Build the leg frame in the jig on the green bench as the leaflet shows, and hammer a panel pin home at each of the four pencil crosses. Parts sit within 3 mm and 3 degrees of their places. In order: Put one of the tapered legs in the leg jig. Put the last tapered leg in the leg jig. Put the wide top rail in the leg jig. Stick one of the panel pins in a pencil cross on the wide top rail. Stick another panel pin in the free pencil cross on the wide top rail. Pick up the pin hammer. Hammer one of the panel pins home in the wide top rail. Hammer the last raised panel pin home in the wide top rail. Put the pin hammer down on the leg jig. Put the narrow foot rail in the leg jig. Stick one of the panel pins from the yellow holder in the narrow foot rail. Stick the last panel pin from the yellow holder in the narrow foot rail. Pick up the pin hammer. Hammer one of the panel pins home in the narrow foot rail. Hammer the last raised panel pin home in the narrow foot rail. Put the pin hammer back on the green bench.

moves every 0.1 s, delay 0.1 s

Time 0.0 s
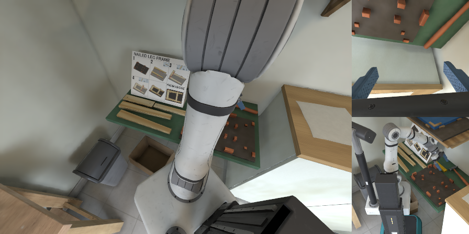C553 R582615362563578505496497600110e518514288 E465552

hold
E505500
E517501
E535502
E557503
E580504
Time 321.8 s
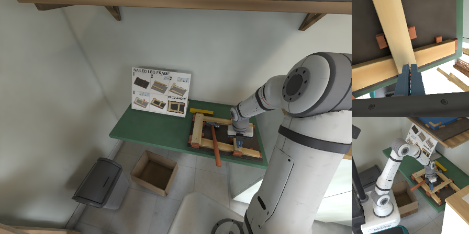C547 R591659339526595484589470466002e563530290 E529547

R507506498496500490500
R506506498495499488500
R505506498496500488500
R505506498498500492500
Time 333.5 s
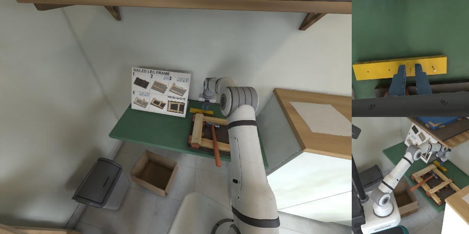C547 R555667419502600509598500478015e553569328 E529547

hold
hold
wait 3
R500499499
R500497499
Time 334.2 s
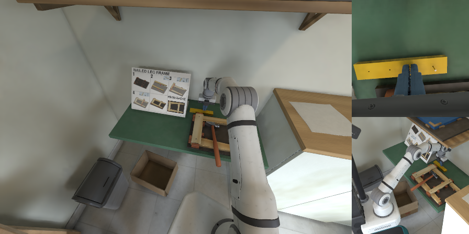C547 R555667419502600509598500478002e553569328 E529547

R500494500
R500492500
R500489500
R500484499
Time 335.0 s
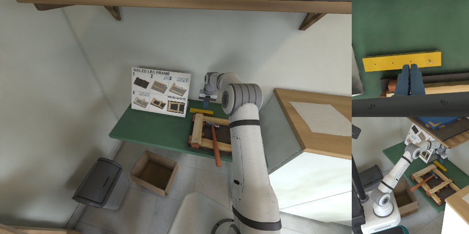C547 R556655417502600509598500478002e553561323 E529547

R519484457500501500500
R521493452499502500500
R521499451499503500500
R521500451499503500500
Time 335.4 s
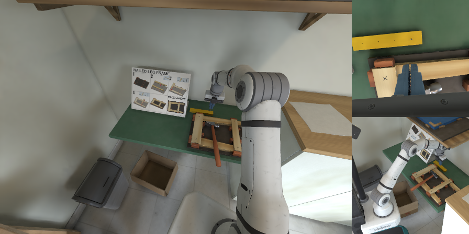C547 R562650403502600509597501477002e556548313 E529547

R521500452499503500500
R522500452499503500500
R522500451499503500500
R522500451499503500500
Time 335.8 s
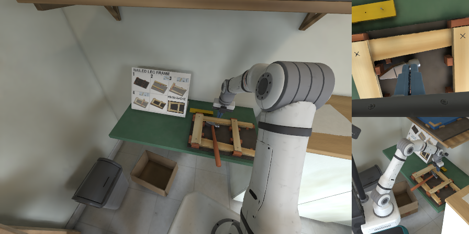C547 R571650383502600509596501473002e560537301 E529547

R523500451499504500500
R524500452499504500500
R523500452499503500500
R522501452499503500500
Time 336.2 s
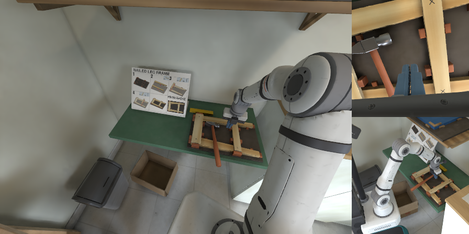C547 R580650363502600508595501468002e563529288 E529547

R520503454
R518506459
R512511472
R506514486
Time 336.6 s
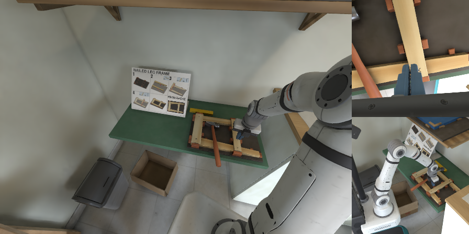C547 R589651344502600508594501465002e565524278 E529547

R502511496
hold
R500500500
hold
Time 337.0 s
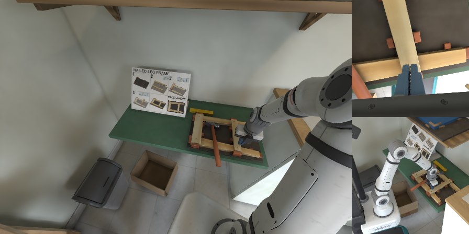C547 R590655340502600507594501465002e567525279 E529547

hold
R498504499497501501500
R497507497494501502500
R498508498
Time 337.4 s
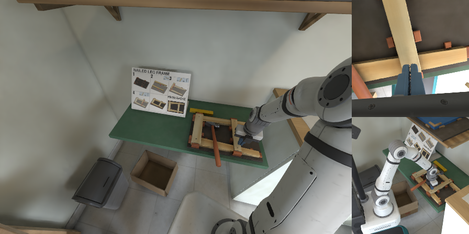C547 R590657340501600503593500464002e567526281 E529547

R499506499
R500504499
hold
R500503500
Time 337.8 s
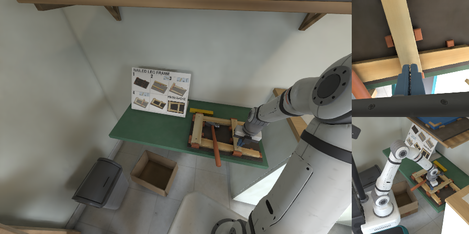C547 R590658340500600502593500464002e568527282 E529547

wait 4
R500504499
R501505499499499499500
R502506499497500494500
R503506499495500489500
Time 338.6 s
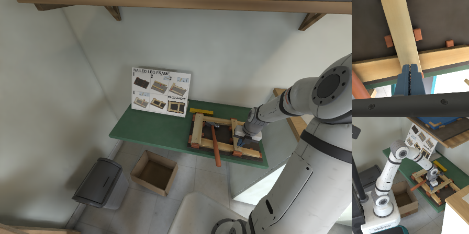C547 R590658340503600500594497465002e567527283 E529547

R502505499497500490500
hold
hold
hold
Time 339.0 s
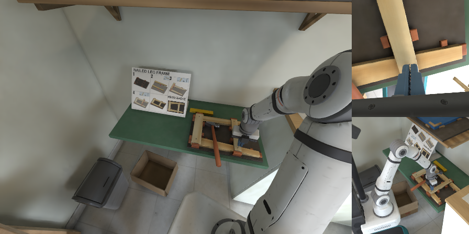C547 R591658339512599498593488465001e565527284 E529547

R500505500499500500500
hold
hold
hold
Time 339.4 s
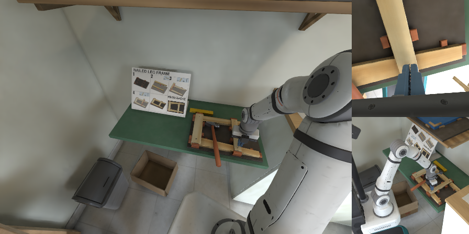C547 R591658339512599497593488465001e566527284 E529547

R501506499498500494500
R502507499495500488500
R502507499495500487500
R502507499496500490500
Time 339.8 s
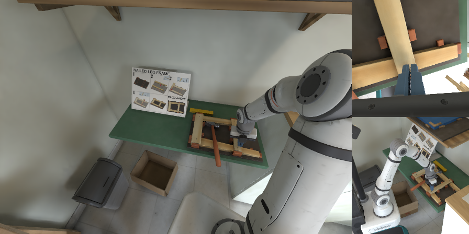C547 R591658339522597493591477466002e564527286 E529547

R502507499498500494500
hold
hold
hold
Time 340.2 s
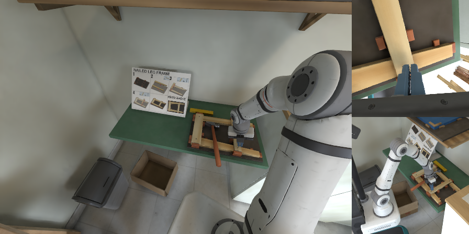C547 R591658339529595491589469466002e562528288 E529547

hold
R502507499498500495500
R502507499496500491500
R501507499495500488500
R501507499495500489500
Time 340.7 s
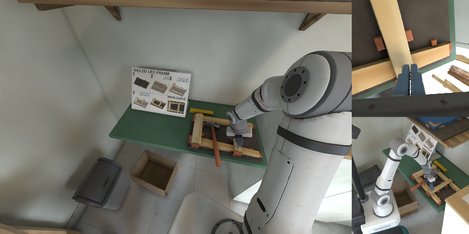C547 R592658339539591487585459468002e560530290 E529547

R502507499496500489500
R502507499496500489500
R502507499495500488500
R502508499495500489500
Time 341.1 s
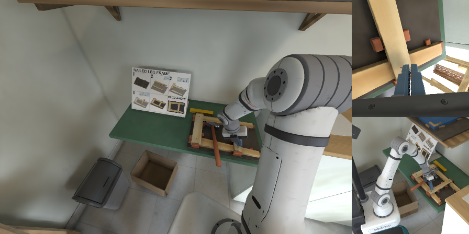C547 R592658339553583482577444471002e556533296 E529547

R503508499497500493500
hold
hold
hold
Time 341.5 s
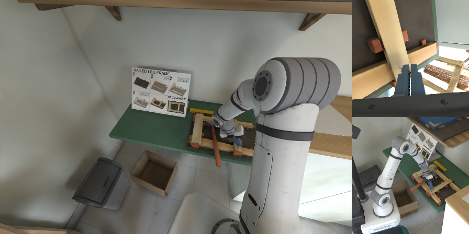C547 R592658339559578480573438472002e554534298 E529547

hold
hold
hold
R502509499
R502510499
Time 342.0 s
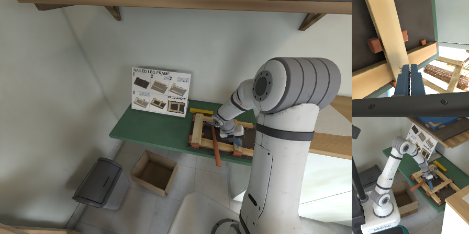C547 R592658339559578480573438472002e554534298 E529547

R502511499
R502511498
R502511498
R502512498
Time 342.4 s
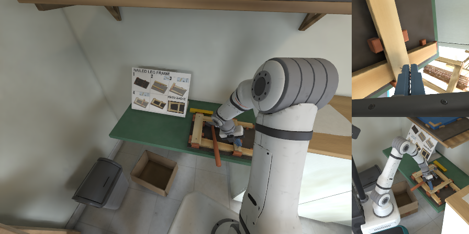C547 R591658339559578480573437472002e554535299 E529547

hold
hold
R503511499
hold
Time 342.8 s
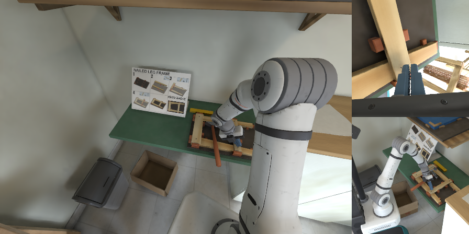C547 R591658339559578480573438472002e554535299 E529547

hold
hold
hold
hold
